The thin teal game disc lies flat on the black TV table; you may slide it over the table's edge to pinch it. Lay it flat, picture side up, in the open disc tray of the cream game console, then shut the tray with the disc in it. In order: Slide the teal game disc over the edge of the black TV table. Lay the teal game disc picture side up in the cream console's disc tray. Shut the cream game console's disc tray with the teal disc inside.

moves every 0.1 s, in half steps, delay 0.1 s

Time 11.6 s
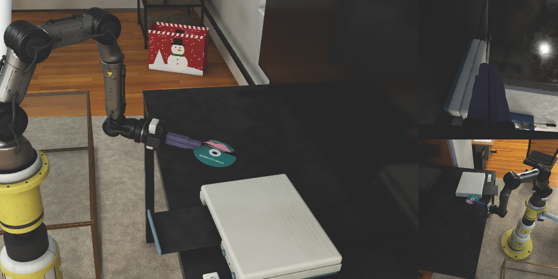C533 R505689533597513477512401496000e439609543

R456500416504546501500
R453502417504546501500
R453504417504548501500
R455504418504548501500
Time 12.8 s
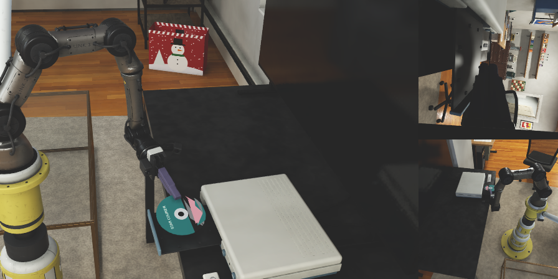C533 R492697485548521415506402479000e451612533

R500500500
hold
R500502500
R501508498500498500500
R502514494
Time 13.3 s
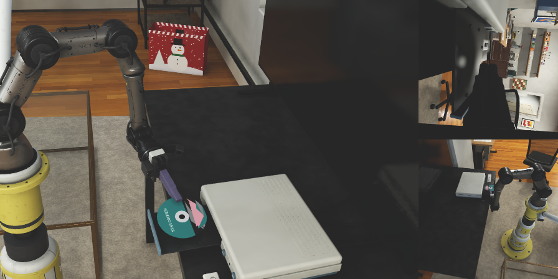C533 R492698485548522415506403479000e451612532

R504518495500498500500
R504518495
hold
hold
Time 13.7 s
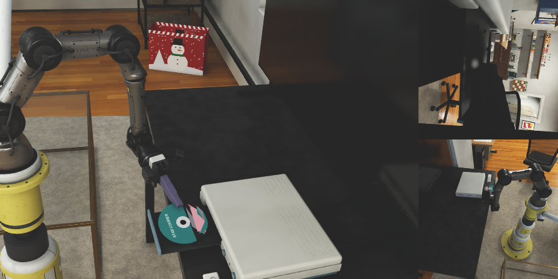C533 R493701484549522415507403479000e453615532

hold
R500500500500500500516
hold
hold
hold
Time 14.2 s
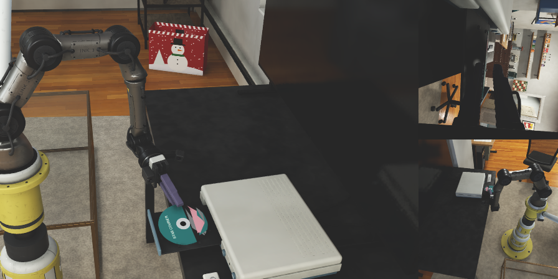C533 R493701484549522415507403479016e453615532

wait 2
R500500500504500501500
R501502498510500502500
R501502496516500504500
R502504494521500506500
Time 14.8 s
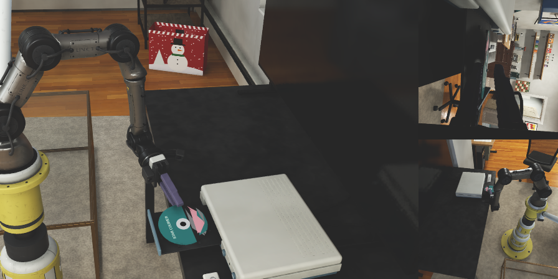C533 R493702483548527417508404474016e452612530

R503504493525500508500
R503504493527500508500
R502504494527500508500
R501502496525500508500
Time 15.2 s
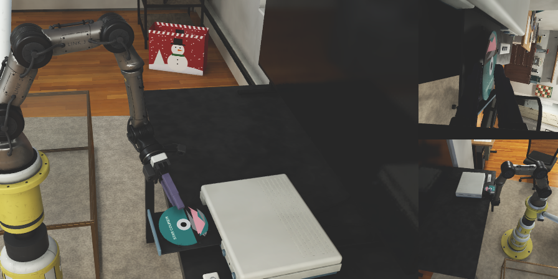C533 R494702482547542422512410459016e450605525

R501502496521500506500
R501502496516500504500
R499502502507500503500
R496500509504500501500
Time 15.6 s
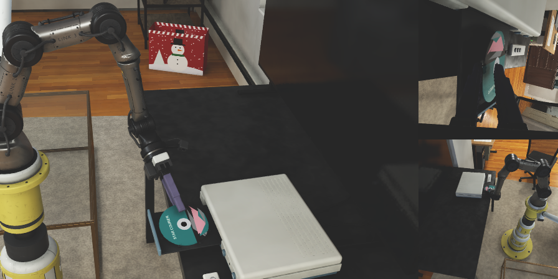C533 R494703481545556430516418445016e448597518

R496500516
R495500517
R495500517
R495500517502500501500
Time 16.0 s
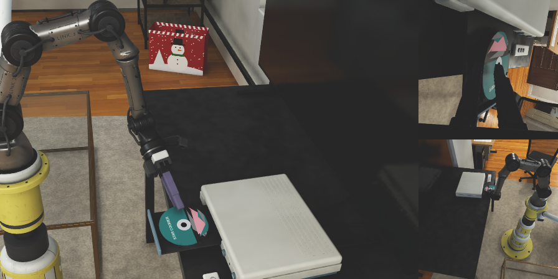C533 R493703484544557431517419443016e447597520

R495500517
R495500517
R496498511498500506500
R500492500490496513500
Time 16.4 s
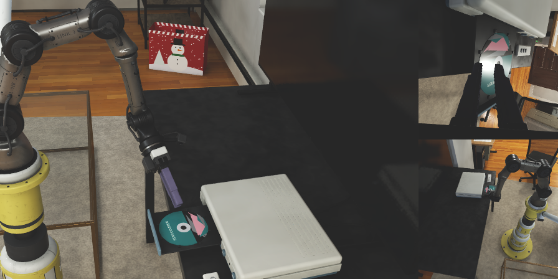C533 R492703488544558432517420443016e446596523

R501492486487494516500
R502494468490496513500
R499498459494498509500
R501500460
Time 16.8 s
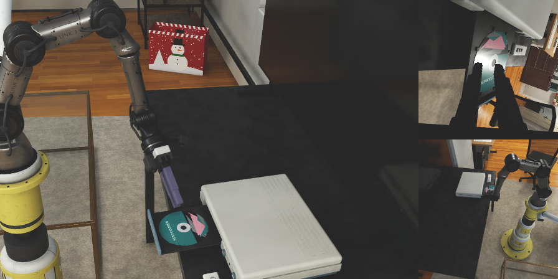C533 R492701485540557429527418449016e447596521

R505504465
R510508474
R516510481
R520508487
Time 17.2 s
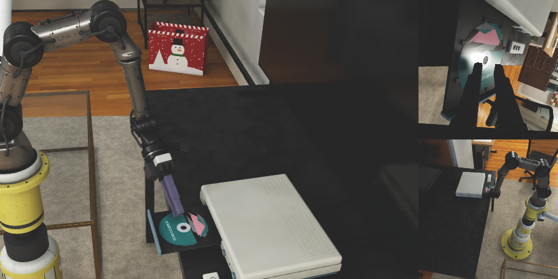C533 R493702478540557429528418450016e449596516

R514506486
R497502480
R486502486
R488502504
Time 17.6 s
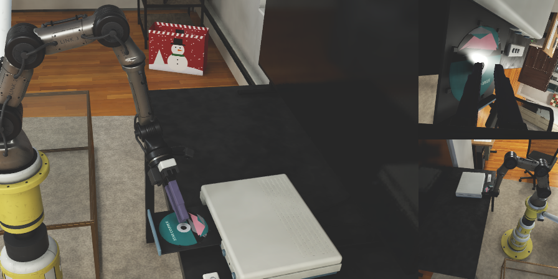C533 R495703474540557429528418450016e450597513

R491500518
R492494525
R492488531
R493480540
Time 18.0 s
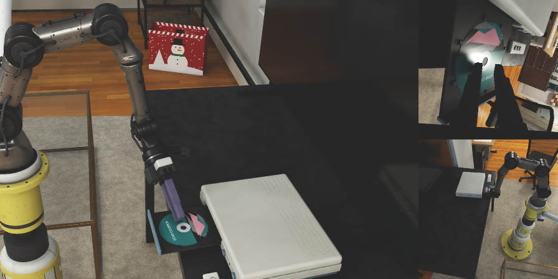C533 R493703477540557428528418450016e449597516

R491480544
R488486541
R491492529
hold
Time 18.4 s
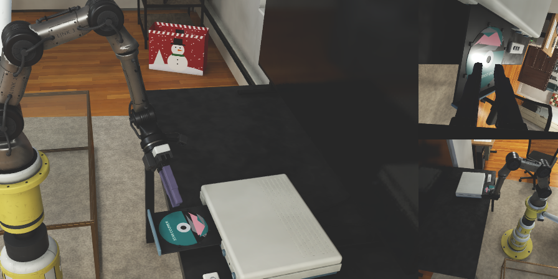C533 R491699486540557428528418450016e446594522

hold
hold
R483506506498502499484
R458514514
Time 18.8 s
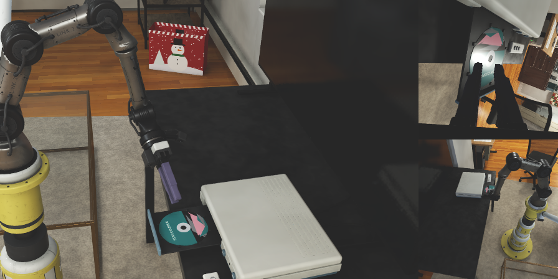C533 R490699487540557428528418450016e445593523

R437520518496504499500
R422524519496504499500
R411528502496504499500
R414526477498506499500
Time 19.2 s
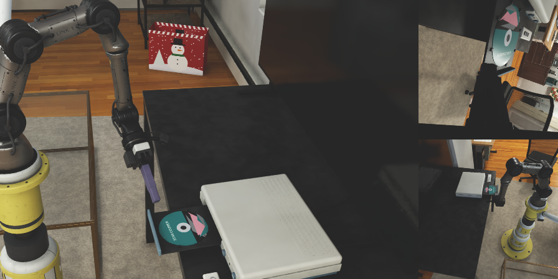C533 R473704490538554425525416452000e440598532

R451522449
R490516432
R515510441
R524504460e529504464
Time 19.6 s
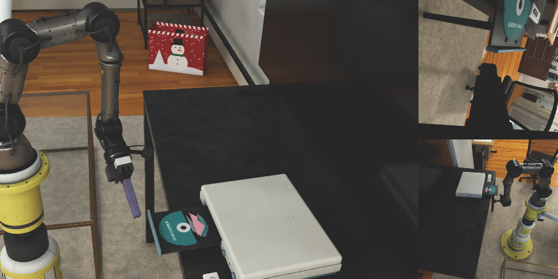C533 R467708479537554425524416451000e442601527

R531500480500498500500
R538500496
R545500505500494500500
R549500511500490500500
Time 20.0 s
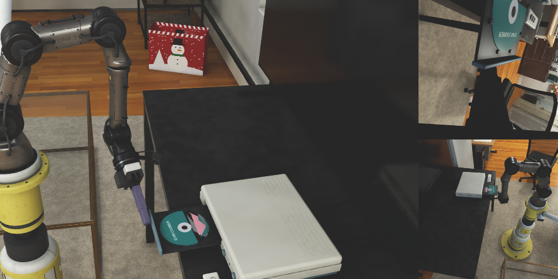C533 R475708476538555425525416452000e447601521

R558500516500488500500
R565500519500486500500
R568500518500486500500
R570500519501486498500
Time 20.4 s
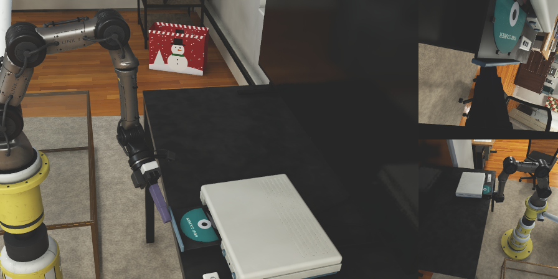C533 R488708479545555429530416454000e449602520

R569500521501484498500
R565500519500484500500
R556500516500486500500
R544500513500490500500
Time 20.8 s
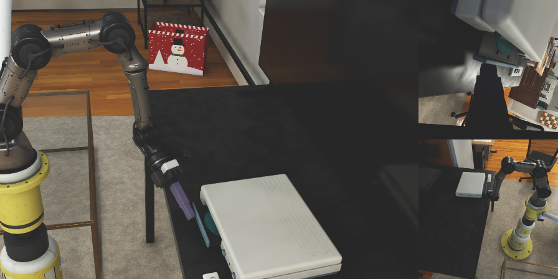C533 R502708483552555434535416458000e453603519

R529500509500494500500
R517500505
R509500504
R506500502
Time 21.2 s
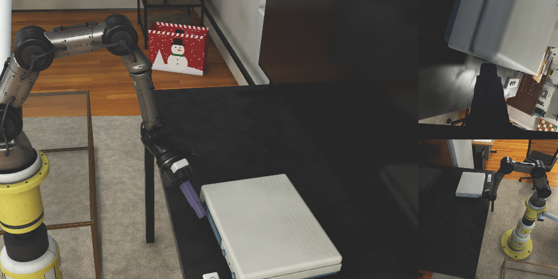C533 R508708485554555436536416459000e454604518

R504500501501498498500
R502498501
R492496499
R480490501
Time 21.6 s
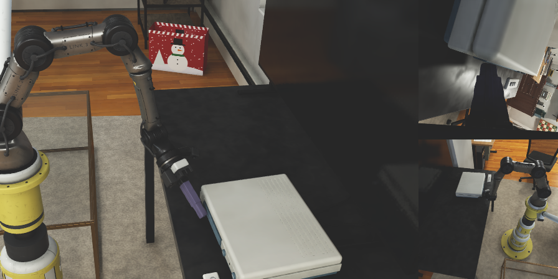C533 R508708485555555437536416459000e454604518

R466478504
R461464506
R465458508
R474462507
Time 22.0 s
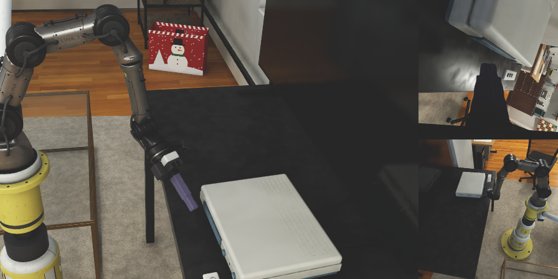C533 R501702486555554437536416459000e449599519

R483478504
R495492502
R500498500
hold
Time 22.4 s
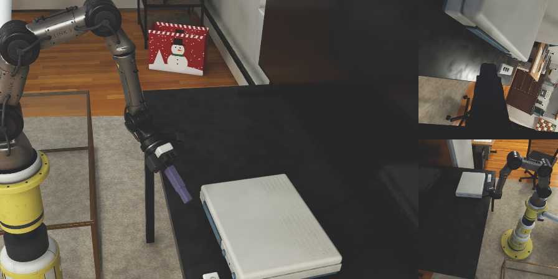C533 R498698487555554437536416459000e445594519

R498498499500500500540
R495484502500500500540
R489468506500500500540
R482458508500500500540
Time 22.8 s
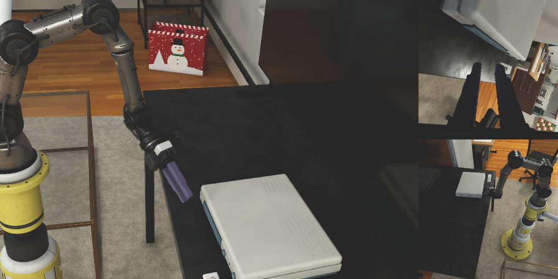C533 R497696487555554437536416459026e444592519

R479452509500500500540
R482458508499500502532
R489470506
R495484502
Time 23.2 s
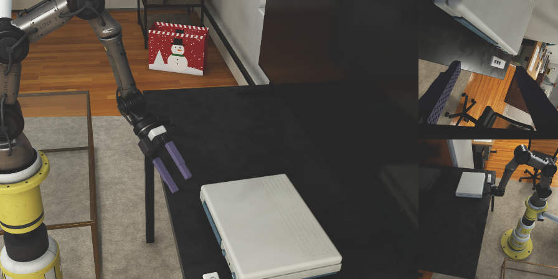C533 R493686489555555437536416459080e436584518

hold
hold
hold
hold
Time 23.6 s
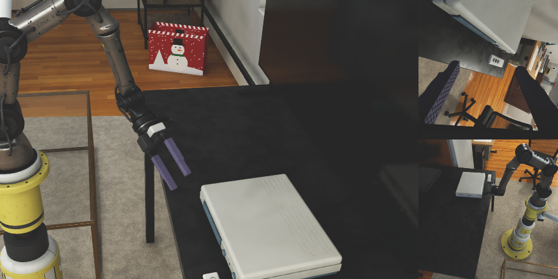C533 R493685489555555437536416459080e435582518

hold
hold
hold
hold
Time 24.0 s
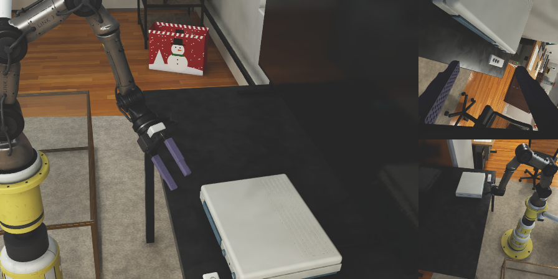C533 R493685489555555437536416459080e435582518

hold
hold
hold
hold
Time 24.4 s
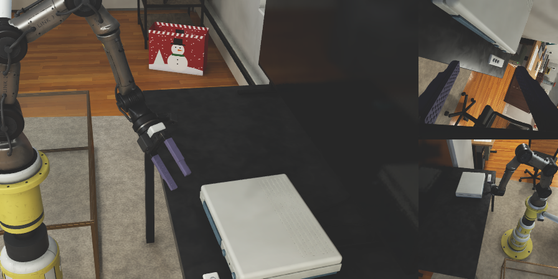C533 R493685489555555437536416459080e435582518

done
